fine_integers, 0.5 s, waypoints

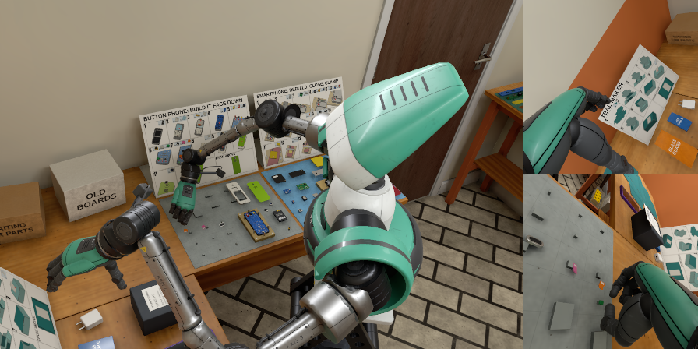R 481 -339 844, 26 6 -97, -17 99 1, 3, tips 17 34 106, 18 60 108, 6 44 74, -10 40 66, -21 39 60. L 530 276 1293, 0 0 -100, -100 0 0, 96, tips 15 12 123, 21 -106 124, 4 -106 125, -13 -107 122, -28 -104 102. Base. Camera 237 854 2098, 0 -76 -64, -99 -8 11
48119,-33869,84428,-2394,28685,515,324,1716,3361,10622,1838,6012,10785,631,4358,7385,-961,4034,6573,-2112,3919,5952,52981,27630,129295,22208,-22210,-3,9600,1505,1199,12309,2111,-10566,12423,396,-10621,12529,-1255,-10689,12154,-2813,-10440,10220,0,0,0

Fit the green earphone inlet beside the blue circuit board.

48137,-34301,84369,6362,28875,-342,397,1702,3350,10632,1832,6029,10793,624,4364,7366,-1049,4046,6548,-2068,3926,5921,52983,27650,129294,22212,-22208,-4,9600,1502,1198,12309,2112,-10565,12424,396,-10619,12530,-1256,-10691,12154,-2813,-10439,10221,-1,21,1
